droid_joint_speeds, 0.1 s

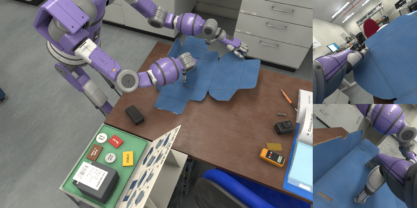R joints 76 4 -66 69 72 -62 -49, 460 144 755, 0 3 -100, -13 99 3, 96, tips 16 -10 122, 21 105 124, 4 106 125, -13 107 121. L joints 51 25 -5 71 24 -37 2, 661 350 772, 35 2 -94, -93 -8 -35, 0, tips 64 -96 80, 22 -81 105, 5 -84 111, -14 -78 106. Torso joints 411. Base. Camera 768 -765 1771, -29 52 -80, 90 44 -4

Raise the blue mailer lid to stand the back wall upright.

[0.00, 0.00, 0.00, 0.01, 0.00, 0.00, 0.01, 0.00, 0.000, 0.000, 0.000, 0.000, 0.000, 0.000, 0.000, 0.000, 0.000, 0.000, 0.000, 0.000, -0.30, -0.01, 0.15, 0.48, -0.12, 0.18, 0.10, 1.00, 0.000, 0.000, 0.000, 0.000, 0.000, 0.000, 0.000, 0.000, 0.000, 0.000, 0.000, 0.000, 0.000, 0.000, 0.000, 0.00]
